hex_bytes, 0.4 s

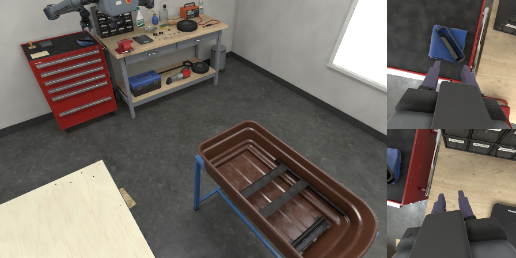R -832 964 2644, -41 88 25, 53 0 85, 31. L -1049 942 2452, -30 88 38, 78 0 62, 51. Base. Camera 2049, 0 68 74, 100 0 0

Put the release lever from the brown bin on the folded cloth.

done
